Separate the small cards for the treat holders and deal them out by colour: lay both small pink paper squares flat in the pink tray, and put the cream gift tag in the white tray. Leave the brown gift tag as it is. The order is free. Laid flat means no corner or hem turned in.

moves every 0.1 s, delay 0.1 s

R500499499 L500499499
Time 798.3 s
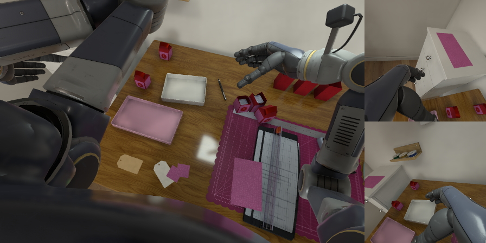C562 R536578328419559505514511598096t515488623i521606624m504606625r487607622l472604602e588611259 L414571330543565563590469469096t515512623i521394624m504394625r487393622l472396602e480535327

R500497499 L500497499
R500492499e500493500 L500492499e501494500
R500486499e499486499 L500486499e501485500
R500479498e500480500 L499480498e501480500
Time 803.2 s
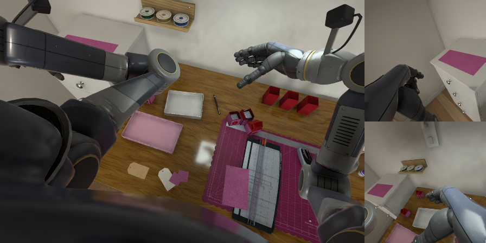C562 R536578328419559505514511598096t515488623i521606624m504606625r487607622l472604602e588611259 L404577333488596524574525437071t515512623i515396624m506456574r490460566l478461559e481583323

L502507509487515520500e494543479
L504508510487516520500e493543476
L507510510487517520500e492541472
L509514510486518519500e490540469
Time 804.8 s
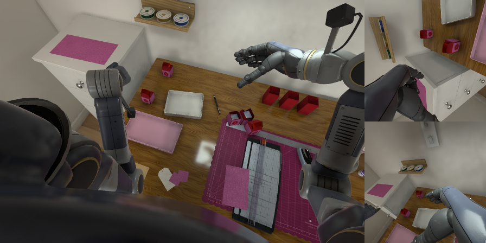C562 R536578328419559505514511598096t515488623i521606624m504606625r487607622l472604602e588611259 L436621347432566532440474424071t515512623i515396624m506456574r490460566l478461559e452630257

L545545478491523493500
L544543472490521491500e482492459
L542540466490519489500e486489463
L540536461489516488500e485487464
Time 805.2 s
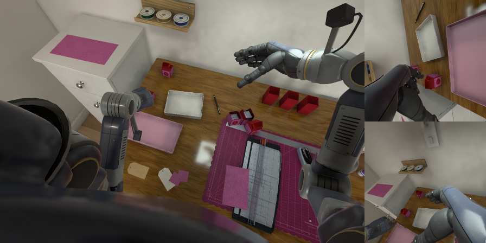C562 R536578328419559505514511598096t515488623i521606624m504606625r487607622l472604602e588611259 L457641335453579540416474452071t515512623i515396624m506456574r490460566l478461559e443626238

L537532457489514487500e485485467
L534528456489511487500e486484469
L531523455489509487500e488484472
L529519455489508487500e489483475
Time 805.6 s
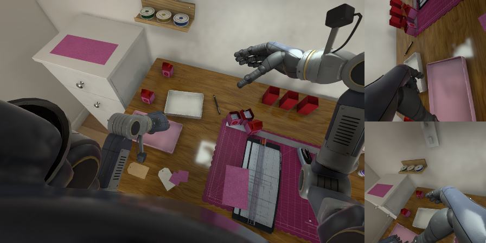C562 R536578329419559505514511598096t515488623i521606624m504606625r487607622l472604602e588611259 L473654315476592532405484473071t515512623i515396624m506456574r490460566l478461559e437619224

L525515456489506487500e490483477
L522511458490504488500e491483479
L519507461490502489500e492484482
L517504465491502490500e494485485
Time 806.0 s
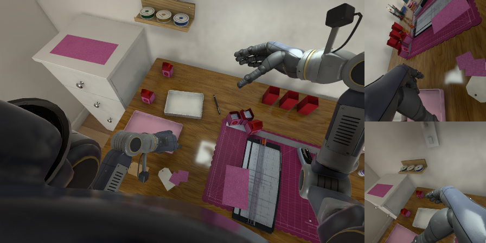C562 R536578329419559505514511598096t515488623i521606624m504606625r487607622l472604602e588611259 L484660296494598518402498480071t515512623i515396624m506456574r490460566l478461559e432611214

L515503469492501492500
L512502473493500493500
L510501476494500493500
L508500480495500495500
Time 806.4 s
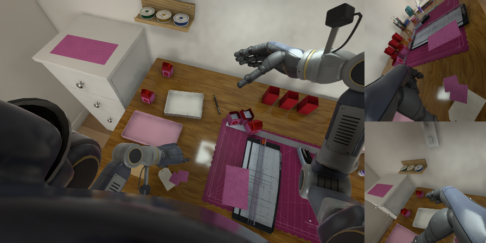C562 R536578329419559505514511598096t515488623i521606624m504606625r487607622l472604602e588611259 L491661284506600507402507481071t515512623i515396624m506456574r490460566l478461559e430605209

L506499485496500496500
L504499490497500497500
L501500494498500499500
L500500497
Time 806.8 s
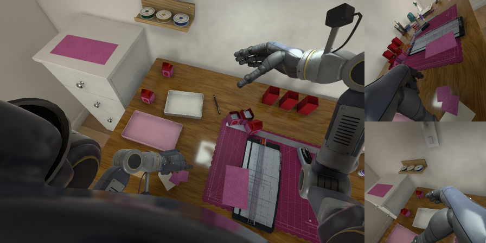C562 R536578329419559505514511598096t515488623i521606624m504606625r487607622l472604602e588611259 L493661279510599502402510480071t515512623i515396624m506456574r490460566l478461559e429603207

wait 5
L499499499
hold
hold
Lt500497501i500503501
Lt500489501i500512501
Lt500489501
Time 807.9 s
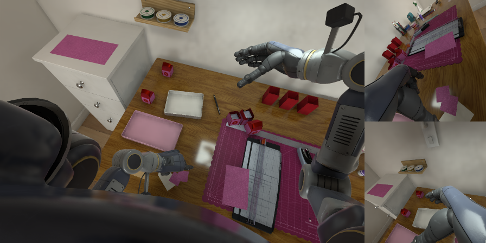C562 R536578329419559505514511598096t515488623i521606624m504606625r487607622l472604602e588611259 L493661279510600502402510480069t515511623i515398625m506456574r490460566l478461559e429603207

Lt500488500i500511499
Lt500489500i500510500
Lt500487500i500512500
Lt500486500i500513500
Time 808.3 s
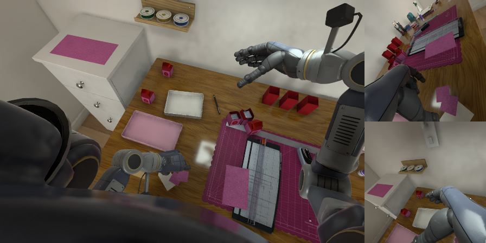C562 R536578329419559505514511598096t515488623i521606624m504606625r487607622l472604602e588611259 L493661279510600502402510480045t515495624i515414625m506456574r490460566l478461559e429603207

Lt500488500i500511500
Lt500490500i500512500
Lt500491500i500511500
Lt500491500i500506500
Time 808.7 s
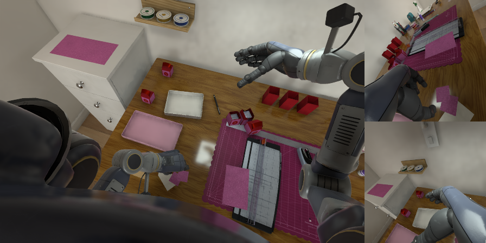C562 R536578329419559505514511598096t515488623i521606624m504606625r487607622l472604602e588611259 L493661279510600502402510480023t515481624i515429626m506456574r490460566l478461559e429603207

Lt500499500i500503500
Lt501488497i502514496m500500498r500500498l501500499
Lt500496500i500502500m500501500r500499500l501500500
Lt501489498i501510497m500500499r500500499l500500499
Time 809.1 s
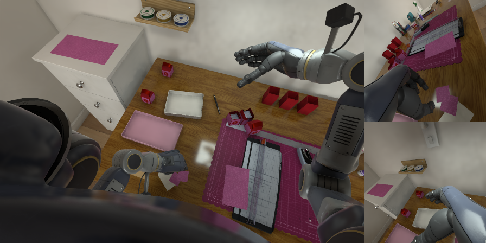C562 R536578329419559505514511598096t515488623i521606624m504606625r487607622l472604602e588611259 L493661279510600502402510480009t516472623i517440624m506456573r490460565l479461559e429603207

Lt499503501i498494501m500500501r500500501l500500501
L500501499t499502501
L501508499500501501500i499493502
L503516499499502503500
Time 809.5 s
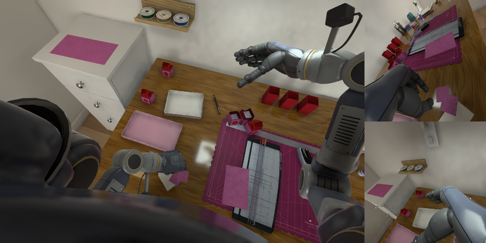C562 R536578329419559505514511598096t515488623i521606624m504606625r487607622l472604602e588611259 L493661278510600502402510481009t515471624i515437624m506456574r490460566l479461560e429603208

L504520500499502504500
L504522500500503504500
L504522499500503504500
L504519498500502504500
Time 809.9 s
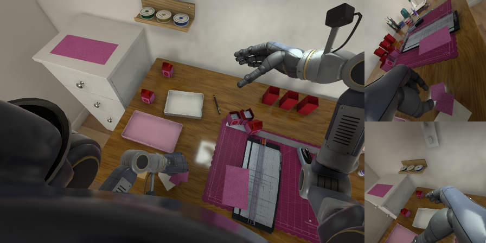C562 R536578329419559505514511598096t515488623i521606624m504606625r487607622l472604602e588611259 L494671278503600501401504485011t515472625i516435625m506456574r490460566l479461560e430608212

L502514499
L500509499
L499505499e504501500
L500502499
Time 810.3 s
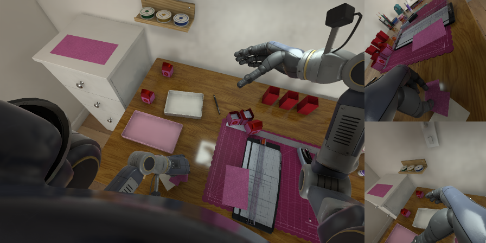C562 R536578329419559505514511598096t515488623i521606624m504606625r487607622l472604602e588611259 L495676278501600501401501486011t515472625i516435625m506456574r490460566l479461560e431609213

L502502500
L505502500t500503500i499497500
L509502500t500509500i499492500
L510502501t500503499i499497500
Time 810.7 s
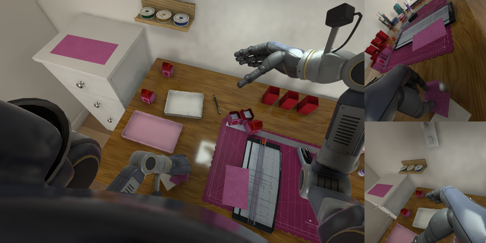C562 R536578329419559505514511598096t515488623i521606624m504606625r487607622l472604602e588611259 L497676279500600501401500486015t515475625i515434625m506456574r490460566l479461560e432610214

L507502501t501509499i500491500
Lt501512499i500486500
Lt501514499i500483500
Lt500511499i500485499
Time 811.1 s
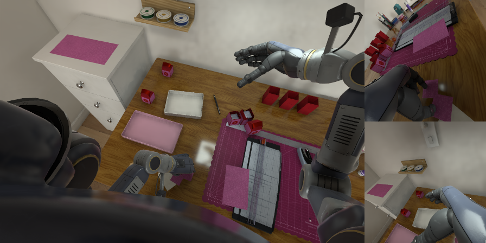C562 R536578329419559505514511598096t515488623i521606624m504606625r487607622l472604602e588611259 L499676279501600501401501486032t515487624i515423625m506456574r490460566l479461560e433611215

L499501498i500491499
Lt500502500
L498499498500500496500t500500501i500503501
L497498498501500491500t500498501i500506501
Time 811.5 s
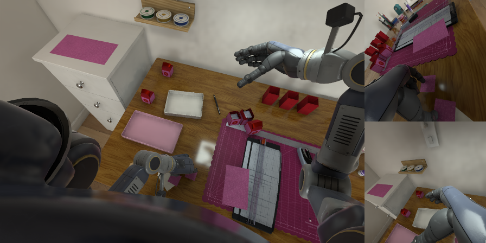C562 R536578329419559505514511598096t515488623i521606624m504606625r487607622l472604602e588611259 L499676279502600501401502486045t515494623i515412624m506456574r490460566l479461560e432611214

L500498493501500491500t500497501
L504499487501500492500t501496501
L507499480501500491500t502495501
L508498474502499489500
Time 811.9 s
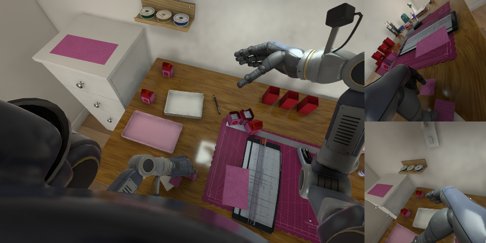C562 R536578329419559505514511598096t515488623i521606624m504606625r487607622l472604602e588611259 L501675276514599502402514486040t513492624i515417625m506456574r490460566l479461560e428606211

L506498470502499486500t503496500e478477490
L502498467502499484500t503497500e475476493
L493498469502499483500e483476490
L485498472503498483500t502500500e497477484
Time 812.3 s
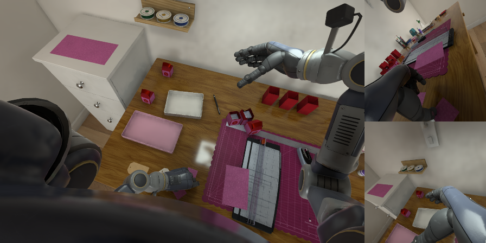C562 R536578329419559505514511598096t515488623i521606624m504606625r487607622l472604602e588611259 L503673263534594505407534486034t515486624i515417625m506456574r490460566l479461560e419596206

L478498477503498482500t502502500e511482481
L473498481503498483500t501503500
L472498486503498485500t500505500
L473499491503499488500
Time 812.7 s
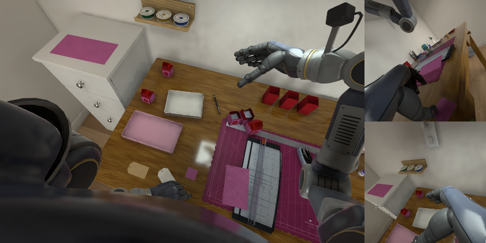C562 R536578329419559505514511598096t515488623i521606624m504606625r487607622l472604602e588611260 L494672254556582510419557485033t517485624i515417625m506456574r490460566l479461560e423589200

L477499495502500491500t499505500
L482500497501500494500
L490500498t499505501
L497500499500500499500
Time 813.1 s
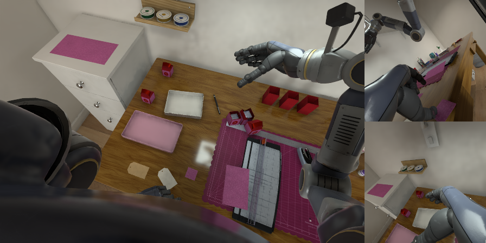C562 R536578329419559505514511598096t515488623i521606624m504606625r487607622l472604602e588611259 L485671252565575512427566486035t516487624i515417625m506456574r490460566l479461560e422590201

hold
Lt499505500
Lt499506500
L500496500
L499491499501500499500t499501500i500503500
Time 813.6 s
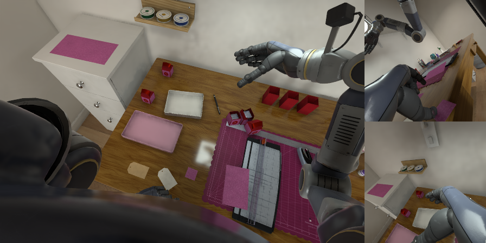C562 R536578329419559505514511598096t515488623i521606624m504606625r487607622l472604602e588611259 L485670252565575512427567486036t515488625i515417625m506456574r490460566l479461560e422590201

L492492491502500494500t500491500i500512500e497497500
L484497483502500488500i500512500e495503505
L478504477502500486500t500490500i500512500e496511509
L476511475503500485500t500490500i500506500e497518514
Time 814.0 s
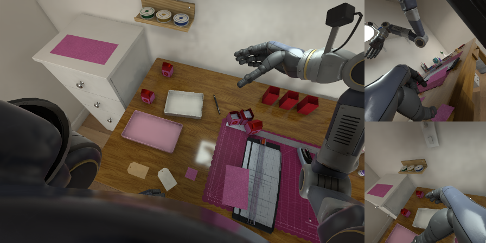C562 R536578329419559505514511598096t515488623i521606624m504606625r487607622l472604602e588611259 L481668247574566514435575487025t515483625i515428626m506456574r490460566l479461560e420591202

L481517481503500485500t500498499i500504499l500500499e498529521
L487522489503500486500t500498500i500501500l501500500e501537529
L496522497503500486500t500498499i500502499l501500500e505540534
L504518503503501486500t500492499i500506499m500500499r500500498l500500499
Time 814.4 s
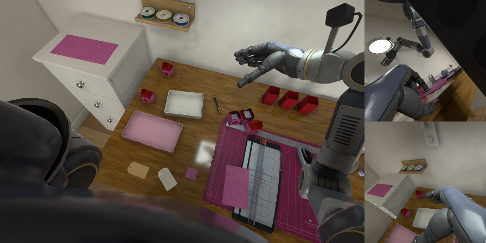C562 R536578329419559505514511598096t515488623i521606624m504606625r487607622l472604602e588611259 L474675240586547517453588491018t515478625i515432625m506456574r490460566l479461559e421605214

L511510507501501491500t500498500i500501500m500500501r500499500l499500500
L515503508t500496499i500503499m500500499r500500499l500500499
L512500505t500501501i500497501m500500501r500500501l500500501
L507500503
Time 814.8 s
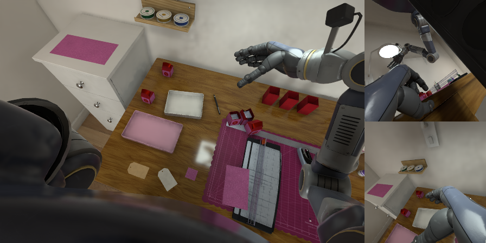C562 R536578329419559505514511598096t515488623i521606624m504606625r487607622l472604602e588611259 L478678243591537518463593492011t515473624i515436625m506457574r490460565l479461559e425612219

L503500501
hold
hold
Lt500494500i500504500
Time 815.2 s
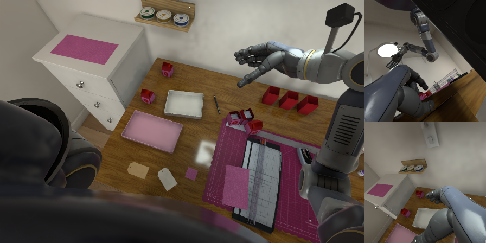C562 R536578329419559505514511598096t515488623i521606624m504606625r487607622l472604602e588611259 L480678243591538517463593492014t515474625i516433626m506457574r490460566l478461560e425612219

Lt500493500i500505500
Lt500493500i500506500
Lt500493500i500506500
Lt500494500i501506500
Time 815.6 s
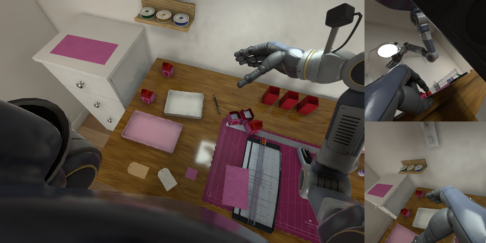C562 R536578329419559505514511598096t515488623i521606624m504606625r487607622l472604602e588611259 L480678243591538517463593492003t515466625i516439626m506457574r490460566l478461560e425612219

Lt500493499i501506500
Lt499493499i500506500
Lt499493499i500506499
Lt499494500i501507499
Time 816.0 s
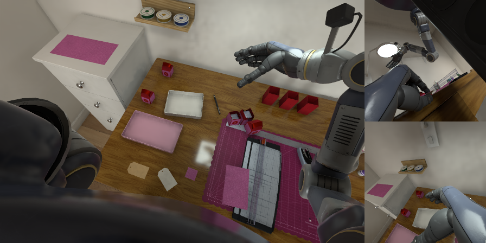C562 R536578329419559505514511598096t515488623i521606624m504606625r487607622l472604602e588611259 L480678243591538517463593492000t516460625i516445626m506457574r490460566l478461560e425612219

L500497500t499494499i501507498
L501492500t499493499
L501485501t499494499i501504499
L501479503t499492497i501507498m500500498r500500498l501500499
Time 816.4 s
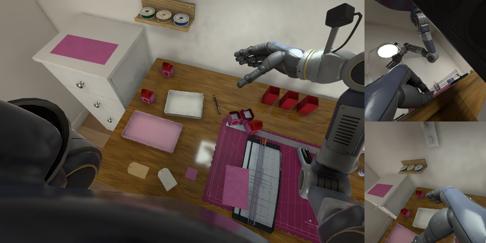C562 R536578329419559505514511598096t515488623i521606624m504606625r487607622l472604602e588611259 L480675244591538517463593492000t516459626i516446626m506457574r490460566l478461560e424609216

L500478515500498503500t500491497i502510497m500500497r500500497l501500497e492480483
L499479529499497507500m500500497
L499481538498496510500t500490497m500500497r500500497
L499485542498495511500m500500497l500499498
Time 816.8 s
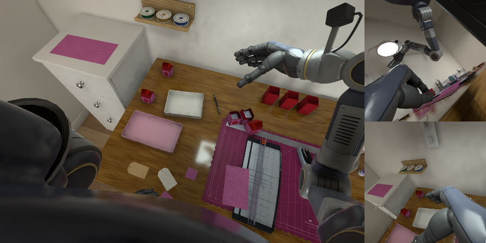C562 R536578329419559505514511598096t515488623i521606624m504606625r487607622l472604602e588611259 L480666255586547520454588490000t516460626i517447626m506456571r490460563l479461557e421601209

L499489536498495509500m500500497r500499498e497493496
L500492525498497506500t500489497i501510497r500499498l500499498
L500496513499498503500t500488496i501511496m500500498r500499498l500499498
Lt500489497i501510497m500499498r500499498
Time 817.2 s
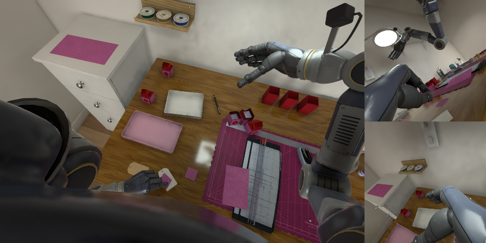C562 R536578329419559505514511598096t515488623i521606624m504606625r487607622l472604602e588611259 L480662267580556522446583485000t515460626i516447626m506456568r490459561l479460555e420599208

Lt500490497i501508497
hold
Lm500500501r500500501l500500501
hold
L500498504500499501500
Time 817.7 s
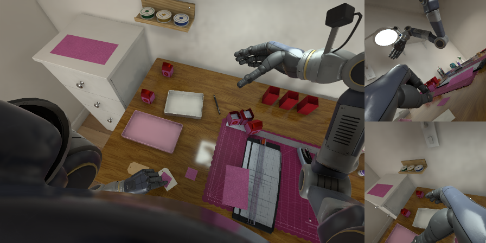C562 R536578329419559505514511598096t515488623i521606624m504606625r487607622l472604602e588611259 L479662267580556522446583485000t515460626i516448626m506456567r490458560l478459554e421599208

L500495513500497502500
L501493525499494504500
L502490537498492506500e502501500
L502489543497491507500e500503502
